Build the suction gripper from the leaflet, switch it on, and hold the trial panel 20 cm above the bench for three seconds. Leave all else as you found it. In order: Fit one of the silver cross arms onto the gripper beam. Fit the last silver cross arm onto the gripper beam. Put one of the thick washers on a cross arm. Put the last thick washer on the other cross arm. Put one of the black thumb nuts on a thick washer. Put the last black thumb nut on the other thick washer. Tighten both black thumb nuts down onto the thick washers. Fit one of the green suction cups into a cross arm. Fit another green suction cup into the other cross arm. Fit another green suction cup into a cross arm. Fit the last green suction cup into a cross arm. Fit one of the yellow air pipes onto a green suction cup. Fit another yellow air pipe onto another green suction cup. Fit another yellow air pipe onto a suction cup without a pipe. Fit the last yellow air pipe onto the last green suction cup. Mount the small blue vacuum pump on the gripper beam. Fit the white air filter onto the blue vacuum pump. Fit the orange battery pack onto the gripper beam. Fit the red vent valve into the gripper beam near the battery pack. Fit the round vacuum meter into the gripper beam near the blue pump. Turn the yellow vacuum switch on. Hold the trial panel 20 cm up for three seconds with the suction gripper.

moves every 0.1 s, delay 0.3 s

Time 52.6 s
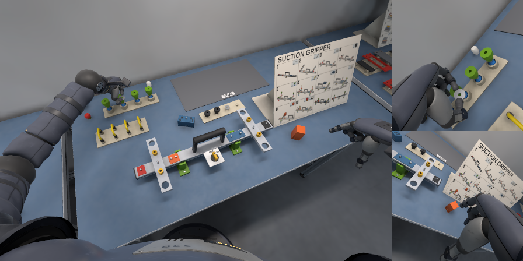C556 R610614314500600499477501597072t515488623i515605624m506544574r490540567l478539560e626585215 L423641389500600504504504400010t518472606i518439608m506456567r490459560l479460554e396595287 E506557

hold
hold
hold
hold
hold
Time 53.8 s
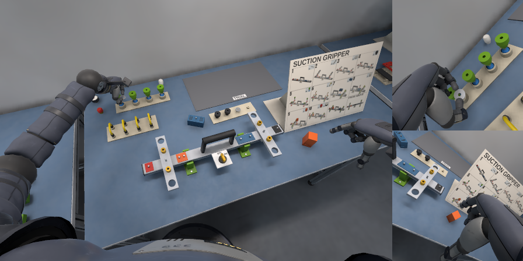C556 R610614313500600500477500597072t515488623i515605624m506544574r490540567l478539560e626585214 L423641389500600504504504400010t518472606i518439608m506456567r490459560l479460554e396595287 E506557

hold
R502502509t500506502i500488502 L506498490500501500500
R503504519t500512501i500482498 L513496480500503500500
R498505528i500485496 L522494469500510500500
R490505535t500510499i500488486 L529492462500518500500
R482506539501499500500t500509495i501489485 L533491458499523500500
R477508541t500511488i501490489e490518543 L533491458499526500500
R475509542t501512484i501497496e483524544 L533492458500528499500
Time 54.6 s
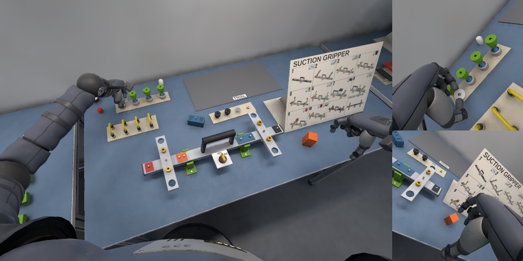C556 R610615321500600499477501597052t515499625i515588622m506544574r490540567l478539560e628584221 L428639382500600504497504400010t518472606i518439608m506456567r490459560l479460554e393596283 E506557

R474509541501499500500t501510487i501497499 L534494458500529499500
R474508540t500504497 L534496458499529500500
R474507539502499500500t499503502i501492498m500499499r500501498l501501499 L532497458499529500500
R473508537t500503499i500498500m500499500r500501500l501500500 L532499458499528499500
R471511534501499500500t500501497 L532499459499528499500
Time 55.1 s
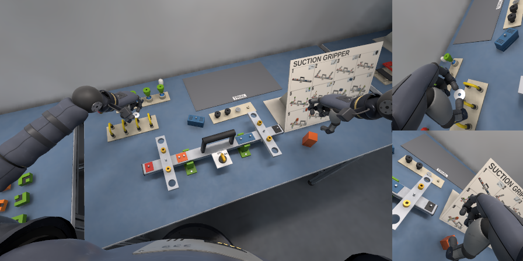C556 R599619342500600500475500597029t516516609i516576608m506544574r490540567l478539560e623591244 L446635359502600504452504412010t518472606i518439608m506456567r490459560l479460554e383590274 E506557

R470513533501499501500m500500501 L531500459499528499500
R470514533t501502499 L530502460500528500500
R471515532501499500500t501507498i501493498m500500499r500500498l500501499 L529508460500523500500
R471516531t500503500i499500500m500501500r500499500l500501500 L527513463499517499500
R472517530502499500500i500502500 L518519475499509499500
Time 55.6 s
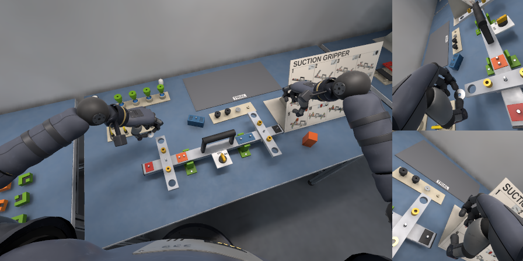C556 R585625362499600501474499596024t516519607i517572607m506543574r490541566l479539560e611597264 L463634337503600502415504447010t518472606i518439608m506456567r490459560l479460554e380587272 E506557

R472518528502499500500m500500501r500500501l500500501 L508520488
R472521527501499500500t500499500 L502513496500501500500
R471524526501499500500
R471527522 L500500501
R472530517
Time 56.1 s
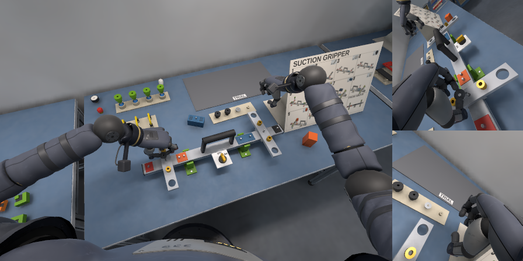C556 R570634379499600502472498596020t516523607i517572607m506544574r490540566l479540560e596599279 L473642321504600501404504471010t518472606i518439608m506456567r490459560l479460554e383592271 E506557

R475533510501499500500 L500500500
R479534504
R487529500
R493521498
R498511498
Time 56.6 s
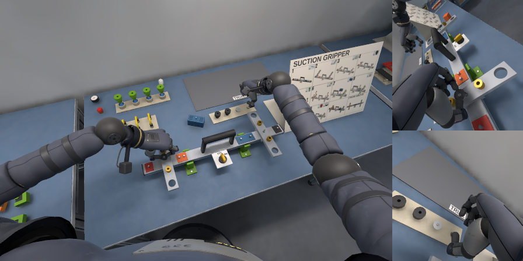C557 R555648389499600502470498595021t516522606i517572607m506543575r490540567l479539560e581599288 L474643321504600501404504472010t518472606i518439608m506456567r490459560l479460554e383592271 E506557

hold
hold
R501505501
R501510502
R501512502
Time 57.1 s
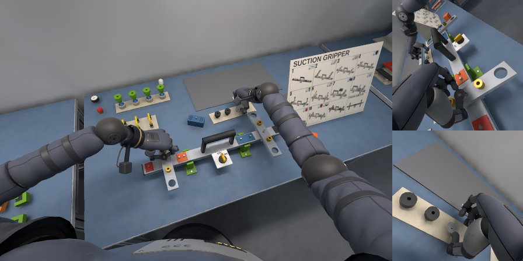C556 R551658389499600503470497595021t516522606i517572607m506543575r490540567l479539560e577601288 L474643321504600501404504472010t518472606i518439608m506456567r490459560l479460554e383592271 E506557

R500510501501501500500
R500506500
hold
hold
hold
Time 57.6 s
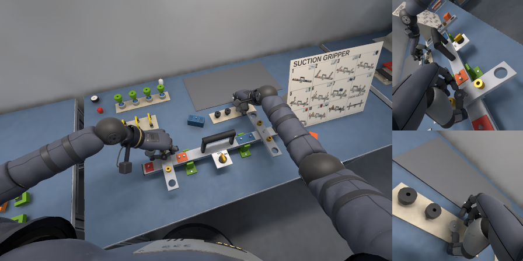C557 R551662390499600503470497595021t516522606i517572607m506543575r490540567l479539560e575601289 L474643321504600501404504472010t518472606i518439608m506456567r490459560l479460554e383592271 E506557

hold
R500501500500499500500
R500502500
R500503501t501504500i500496501
Rt501512500i501489501
R500502500i501488500
Rt500507500i501492500
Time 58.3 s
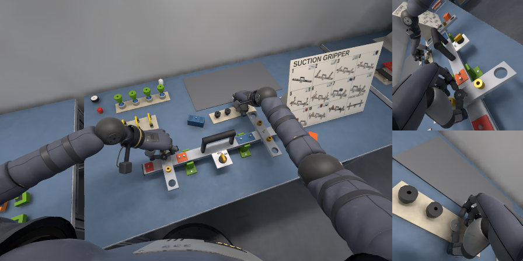C556 R551663390499600504470496595021t516522606i517572607m506543575r490540567l479539560e575601289 L474643321504600501404504472010t518472606i518439608m506456567r490459560l479460554e383592271 E506557

Rt500495499i500501499m500500499r500500499l500500499
Rt500496498i500500498m500500497r500500497l500500497
Rt500498498i500498498
Rt500503499i500496499m500500497r500500497l501500497
Rm500500497r500500497l501500498
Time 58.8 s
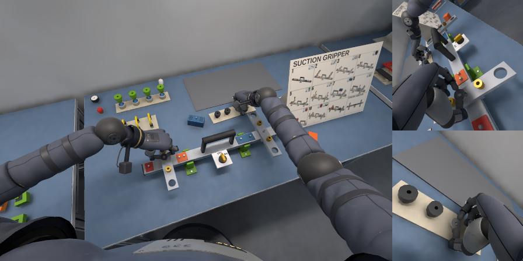C556 R551664391499600504470496595009t517530607i518563608m506543574r490540566l479539560e574600290 L474643321504600501404504472010t518472606i518439608m506456567r490459560l479460554e383592271 E506557

Ri500498500m500500497r500500497l500500498
Ri500497499m500500497l500501498
Rm500500497r499501498
Ri501496499m500501498l500501499
hold
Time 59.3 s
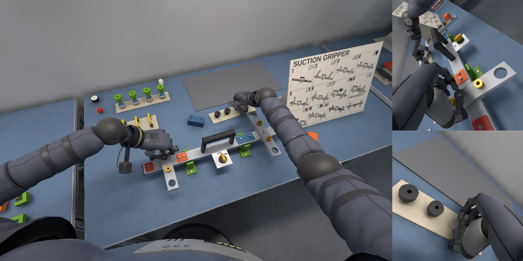C556 R551664390499600504470496595009t517529606i518563607m506543569r491540561l479540555e574600289 L474643321504600501404504472010t518472606i518439608m506456567r490459560l479460554e383592271 E506557

Ri500497499r500501499
Ri500497499
Rm500500501r500501500
hold
hold
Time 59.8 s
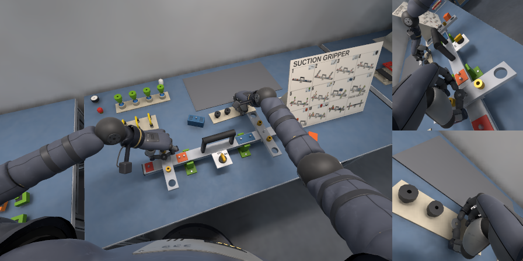C556 R551664390499600504470496595009t517529606i518563608m506544567r490542559l478541554e574600289 L474643321504600501404504472010t518472606i518439608m506456567r490459560l479460554e383592271 E506557

R500496500 L500498501497500499500
R501489500m500500499 L500497501493500497500
R501481500500499500500t501502499i501495498 L500496502489500495500
R501475498500497500500i501496499r500500499 L500497503488500495500
R502466492500490500500t500503499 L501501503492500496500
R506460485500482500500 L501505501496500498500
R509460478500476501500t499502499 L501505499498500499500
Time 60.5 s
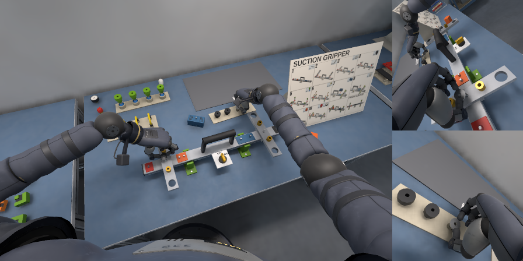C556 R552658390499600504469496595009t518529606i518562608m506544566r490542559l478541554e576600289 L474642321508599490404505471010t518472606i518439608m506456567r490459560l479460554e383592273 E506557

R511464472499473501500
R513469469499471500500 L500500500
R515472467500470500500
R515477465500471501500
R516483462499471501500
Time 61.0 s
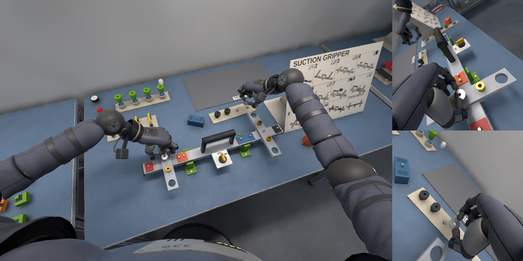C556 R555639379498600503436496577008t517530607i518562609m506544566r490542559l478541554e589598285 L474643321511598483405506471010t518472606i518439608m506456567r490459560l479460554e385593274 E506557

R517490459499471501500
R517498458499471500500
R514514462499475500500
R510526471499480500500
R506530483499488500500t500501499
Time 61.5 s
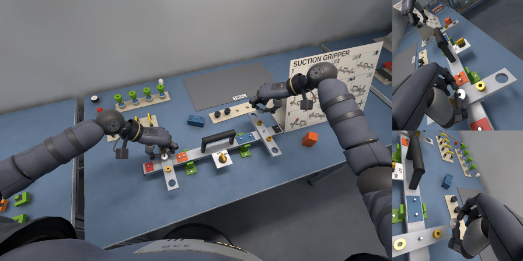C556 R563630359497600502406496534008t517530607i518562609m506544566r490542559l478541554e602595278 L474643322511598483405506471010t518472606i518439608m506456567r490459560l479460554e385593274 E506557

R503525495499495501500i500497498m500500501r500500501
R501515500
Rl501499501
Rm500500501
hold
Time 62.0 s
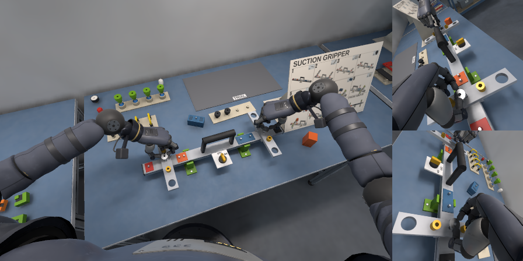C556 R567642349496600500401496510008t518530607i518562608m506544567r490541559l478541554e605597272 L474643322511598483405506471010t518472606i518439608m506456567r490459560l479460554e385593274 E506557

hold
hold
hold
R501500501
hold
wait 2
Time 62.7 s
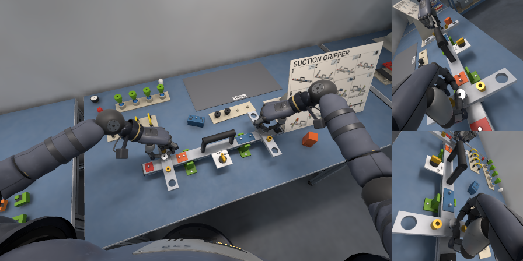C556 R567643349496600500401496510008t518530607i518562608m506544568r490541560l479540555e604597273 L474643322511598483405506471010t518472606i518439608m506456567r490459560l479460554e385593274 E506557

R500502501498500500500 L502502497499500501500
R500504502497500500500 L504504495498500501500
L503503496
hold
R499500500
hold
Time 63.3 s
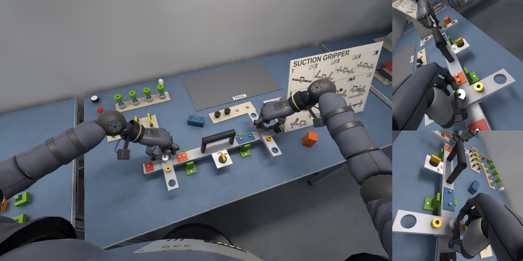C556 R567644349496600498401496510008t518530607i518562608m506544568r490541560l479540555e603597274 L475644320510598482405505471010t518472606i518439608m506456567r490459560l479460554e386593274 E506557

hold
hold
R500500501 L500501500499500500500
R500501502 L501502499498500500500
L501502499
R500502501 L501502499
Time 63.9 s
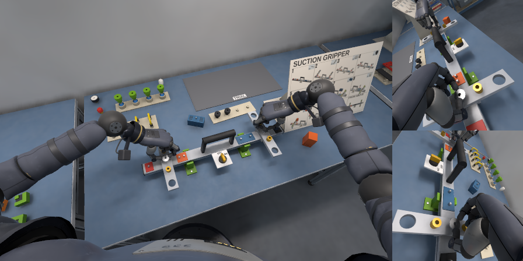C556 R567644350496600498401496510008t518530607i518562608m506544568r490541560l479540555e603597274 L475644320510598482405505471010t518472606i518439608m506456567r490459560l479460554e386593274 E506557

R500503501 L500503499
R500503500
L500501500
hold
R500500500
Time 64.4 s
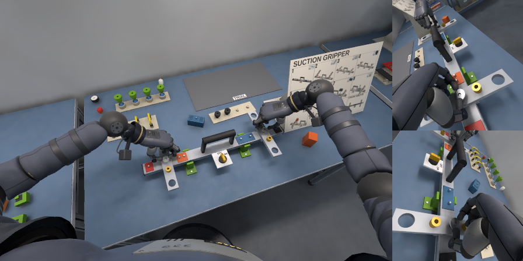C556 R567645350496600498401496510008t518530607i518562608m506544568r490541560l479540555e602597275 L475645320510597480405504471010t518472606i518439608m506456567r490459560l479460554e386594274 E506557

L500500500
R500500500501500500500
R500499500506500500500
R500499499511500499500
R500499498514500498500
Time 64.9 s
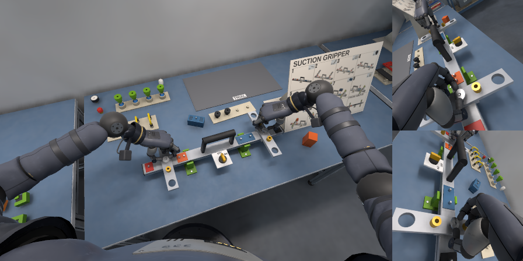C556 R567645350496600498401496510008t518530607i518562608m506544568r490541560l479540555e602597275 L475646320510597480405504471010t518472606i518439608m506456567r490459560l479460554e386594274 E506557

R501499498514500498500
R501500499509500499500
R500501500
R500501501
hold
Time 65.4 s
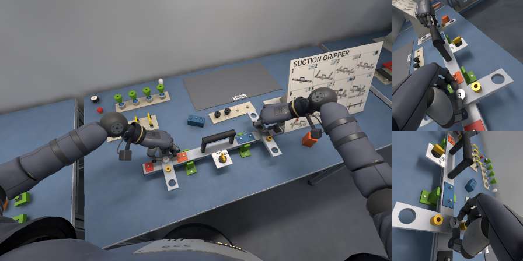C556 R567645351499598518400497509008t518530607i518562608m506544568r490541560l479540555e606600267 L475646320510597480405504471010t518472606i518439608m506456567r490459560l479460554e386594274 E506557

hold
hold
R500502500 L500502500
R500504500 L501504500
R500506500 L501506500
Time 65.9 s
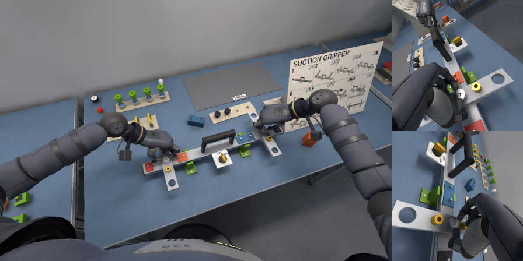C556 R567645351499598519400497509008t518530606i518562608m506544568r490541560l479540555e606600266 L475646320510597480405504471010t518472606i518439608m506456567r490459560l479460554e386594274 E506557

R500505500 L500506500
R500503500
hold
hold
hold
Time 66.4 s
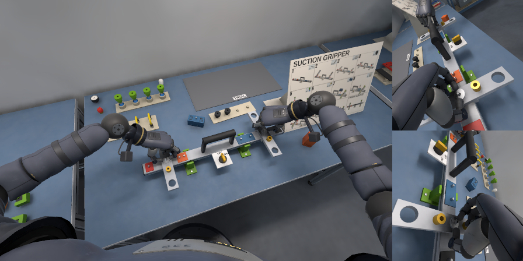C556 R567647351499598519400497509008t518530606i518562608m506544568r490541560l479540555e606601266 L475648320510597480405504471010t518472606i518439608m506456567r490459560l479460554e387595274 E506557

Ri500499499 Lt499500500i500502499
R500499500t501500500i500499500 L500500499t500500501i500501500
R500498500t500498500i500502500 Lt500502500i500498500
R500496501t500497500i500503500 L500498500t500503500i500497500
R500489502t499494501i499507500m500500501r500500501l500500501 L500490501t500505501i500495500
R497481504500501500500t499493500i499508500m500499504r500500502l500500502 L500482504500499500500t499506500i499490500m500500503r500500502l500500502
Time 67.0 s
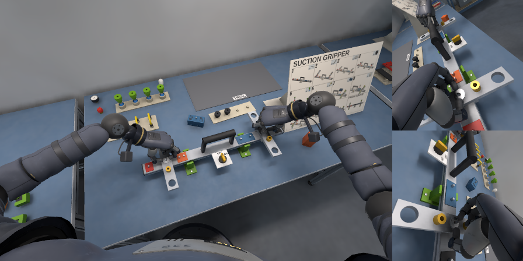C556 R567647351499598519400497509008t518530606i518562608m506544568r490541560l479540555e606601266 L475648320510597480404504471010t517472607i518439608m506456567r490459560l479460554e387595274 E506557

R487479512498507500500t499495500m500499505l500500503 L501478513500497501500t499503500m500500505l500502503
R477483522497514500500m500500504r500500502l500500502 L504479524501493501500i499495500m500500506r500500502
R471490530496520500500r500500502l500500502 L506485538503487502500r500500502l501501503
R469496533494525501500m500500501r500500502 L508493548505482503500m500500502r500500502
R470501534494528502500m500500501r500500502l500500501 L510499551505480504500m500500501r500500502
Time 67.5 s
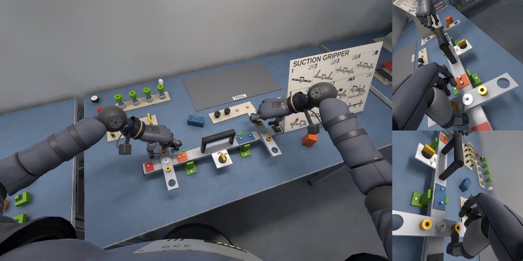C556 R564640355500598517401497516020t517522607i517571608m506543572r490541562l479540557e605599269 L476640324510598481405503467022t517479607i517429608m506457570r490459562l478461556e386593276 E506557

R471505534495529502500 L511502550505479504500m500500501r500500502l500500501
R472508534496528502500r500499501l500499501 L512505550505478504500l500500501
R472511534496528502500r500499501 L511508551505478505500
R472517531496525503500r500499501 L510509551504478506500r500501501
R474523527497521503500l501500500 L509509550504479506500
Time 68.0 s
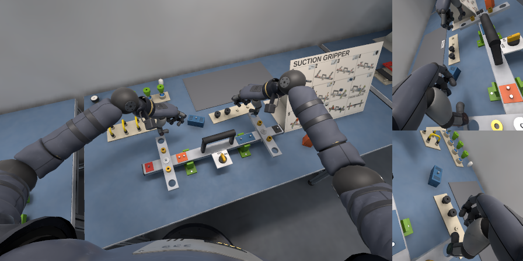C556 R549639372503600506420499560021t517522607i517571608m506544574r490541565l478540559e592600281 L481638349509599491422502438022t516479607i517428608m506457574r490459565l479461559e396597285 E506557

R483525517499513501500 L509511547503482505500
R492523507500506500500 L509511543503486504500
R499514501 L508509534502491503500
L506507524
L503504512501498501500
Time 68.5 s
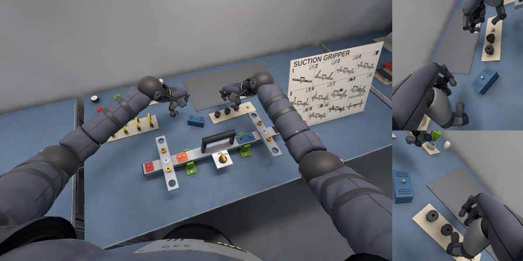C557 R537650385500600499446501584021t517522607i517572608m506544574r490540566l479539559e575599290 L486643375502600498449500414022t516479607i517428608m506457574r490460566l479461559e415601296 E506557

L500501504
L500500500501500500500
hold
Ri500501500
R500501500t500498504i500504506m500500505
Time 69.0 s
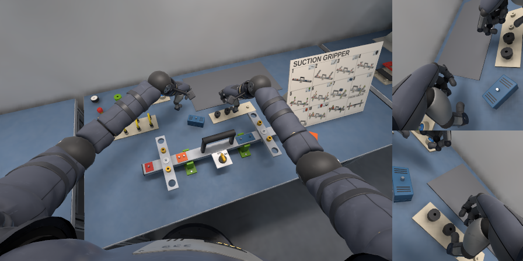C556 R537652385500600500446500584021t517522607i517572608m506544574r490540566l479539559e573600290 L488645384500600500454500411022t516479607i517428608m506457574r490460566l479461559e425600302 E506557

Rt501490513i501514515m499505523
Rt502478517i502526516m498528544
Rt499471511i504527508m499551542
Rt499478503i506514501m500554524
Rt497489499i505506499m502536506
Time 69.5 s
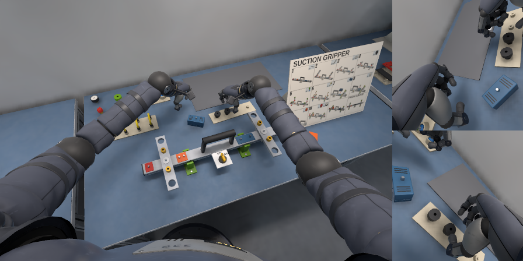C556 R537652385500600500446500584034t517515616i517583620m506545591r490540566l479539559e573600290 L488646384500600500454500411022t516479607i517428608m506457574r490460566l479461559e424600302 E506557

Rt498495499m502516500
hold
hold
hold
R500501500t500508501i500488501m500491500
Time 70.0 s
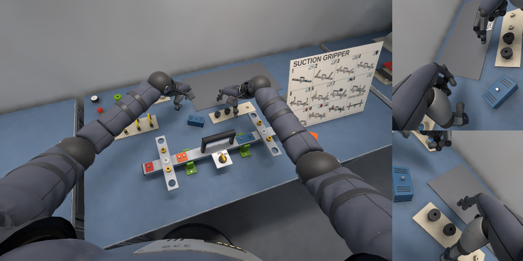C556 R536652385500600500446500584096t515488623i524605624m506606625r490540566l479539559e573600290 L488646384500600500454500411022t516479607i517428608m506457574r490460566l479461559e424600302 E506557

R500502501t500512501i500485501m500487500
R500503501t500514501i500487500m500487500
R501502500t500513500i500489500m500488500
R502502499t500513500i500488500m500488500
R503502499t500513500i500488500m500488500
R502502500t500512500i500490500m500488500
R501503500t500509500i500495500m500495500
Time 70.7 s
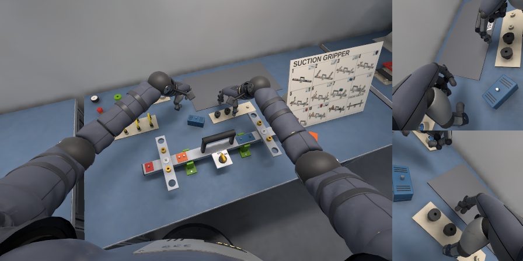C556 R537653385500600500446500584071t515503624i524588625m506591625r490540566l479539559e573600290 L488646384500600500454500411022t516479607i517428608m506457574r490460566l479461559e424600302 E506557

R500508501t500502500i500497500m500495500
R500513500t500505500i500495500m500493500
R500511500t500510500i500488500m500488500
R500505500t500511500i500488500m500488500
Rt500511500i500494500m500495500
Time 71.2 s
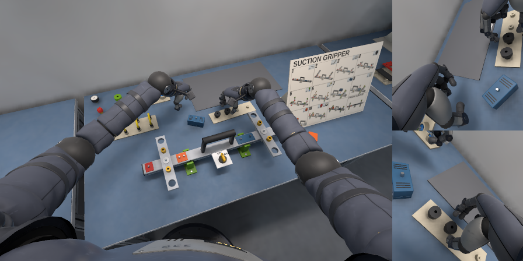C556 R537655385500600500446500584041t515519624i523574625m506576625r490540566l479539559e573600290 L488646384500600500454500411022t516479607i517428608m506457574r490460566l479461559e424600302 E506557

Rt500499500m500495500
Rt501506498i499495498m500498499r500500499
Rt502514495i499490497m499494497r500500497l500500498
Rt502516495i499492497
Ri499491498m500495498r500500497l501500497 Lt501502504i499496506m500500505
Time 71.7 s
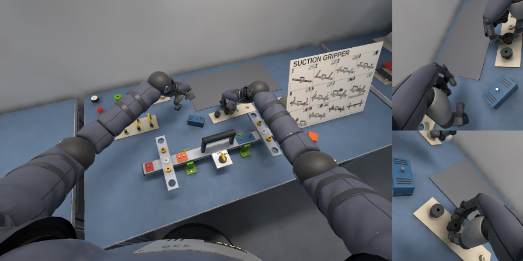C556 R537658385500600500446500584022t514527625i524564626m506564625r490540566l479539559e572600290 L488646384500600500454500411022t516479607i517428608m506457574r490460566l479461559e424600302 E506557

Rr500500497 Lt501510513i500486515m499495522
Rr500500497l501501498 Lt500522517i501474516m499473543
R500500500i498490497r500500497l500500498 Lt499528511i507474509m500448543
Lt500521503i506483501m501446525
Rt502514497r500501497l500500498 Lt499510500i505493499m501465507
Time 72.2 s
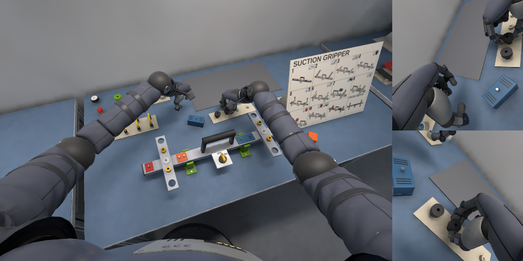C556 R537658385500600500446500584019t515529624i524563626m506562625r490540562l479539556e572600290 L488646384500600500454500411028t517482612i516422616m506457583r490460566l479461559e424600302 E506557

Lt498505499m501484500
hold
Rt502514496r499501499l500501498
R500498500
R500492500
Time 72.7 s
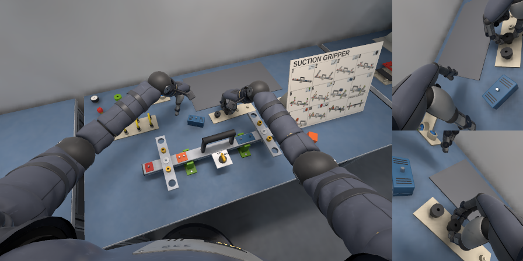C556 R537658385500600500446500584019t515528624i524563626m506562625r491541558l479540553e572600290 L488646384500600500454500411096t516511623i523395624m506396626r490460566l479461559e424600302 E506557

R501483499r500501499l500501499 L501499500t500496501i500505501m500504500
R505474495500498500500 L509498499t500488502i500512501m500512500
R509469489500494500500 L521496498t500488501i500511500
R516467481500488500500t503515495i498489496r500501499 L536496497t500488500i500507499m500512500
R523468474500482501500t503517495i498488496m499494498 L548496496t500490500i501508499m500512500
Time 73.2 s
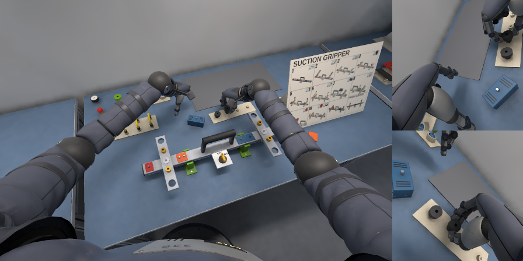C557 R537655385500600500446500584019t515529624i524563626m506562625r490542557l478541551e573600290 L488646384500600500454500411096t515511623i523397625m506395625r490460566l479461559e425600302 E506557

R527470469499478501500t503520494i498487496m499493497 L556497493t500489500i501511500m500512500
R528473466499476500500m500493497 L558499492t500488500i500511500m500512500
R529478465499476500500 L551506493t500490500i500512500m500512500
R531483464499476501500 L540513496t500491500i500505500m500505500
R531487463499476501500 L523518498t500498500i500505500m500504500
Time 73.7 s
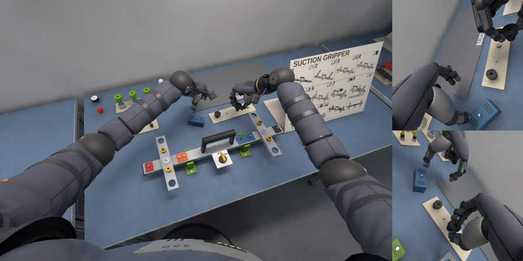C556 R546638375500600500427500569018t515529624i524563626m506561624r490543556l478541551e587600284 L508644382500600500454500411063t515492625i524415625m506415626r490460566l479461559e439600305 E506557

R529490464499478500500 L510519498t500497500
R524499469499483500500 L502512499t500498499m500503499
R519508475499488500500 L500504500t500495499i500504499m500504499r500500497l500499498
R511515485499493500500 Lt500499500i500501500m500499500r500499500l500500501
R505517494t503514496i498490496m500496499 Li500499500m500499500r500500501l500500501
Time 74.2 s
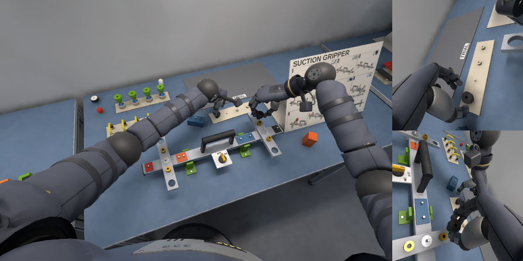C556 R562629355500600501405500533018t515529624i524563626m507561624r490543556l478541551e603596275 L526651380500600500454500411041t515482625i524426626m506426626r490460566l479461559e454600305 E506557

R501512499
Lt500501500i500499500
Rt502514496
R500499500
L500501500
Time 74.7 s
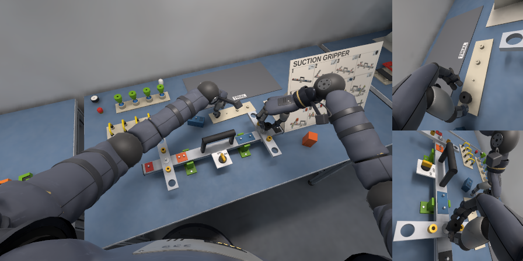C556 R568635348500600500402500522019t515529624i524563625m507562625r490543556l478541551e606597270 L526652380500600500454500411038t515479624i524427625m506427625r490460566l478461560e455600304 E506557

L499507501
L498513501
L499515500
L500513500t500496500i500504500m500503500
L501507500t500488500i500512500m500511500
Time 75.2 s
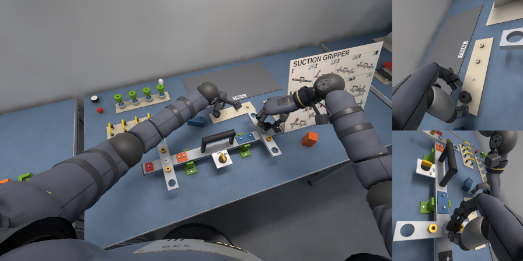C556 R568635348500600500402500522019t515528624i524563625m507562625r490543556l478541551e606597270 L526654380500600500454500411038t515480624i524427625m506427625r490460566l478461560e455600304 E506557

L500503501t500488500i500512500m500511500
Lt500498500i500501500m500501500
Lt501491498i499502499m500502499r500499498l501500499
Lt502483494i499506497m500505497r500500497l501500497
Lt502479493i498510497m499509496r500500497
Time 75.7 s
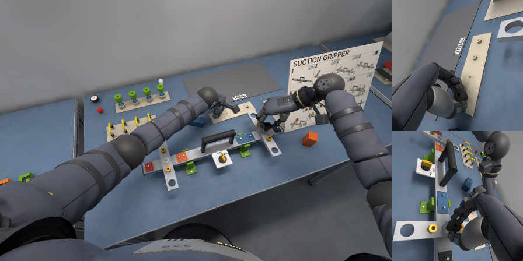C556 R568635348500600500402500522019t515528624i524563625m507562625r490543556l478541551e606597271 L526658380500600500454500411022t515473625i524436626m506436625r490460566l478461560e456601304 E506557

R500499500 L500498500t502482494r500500497l501500497e497498502
R499495500 L500490499t502482494i498512497m500510497r500500497l501499497
R499492500 L499480498r500500497
R499498499 L494470491500501500500m500509497r500500497l500500498
R499505499 L485465483t501481494r500499497l500500498
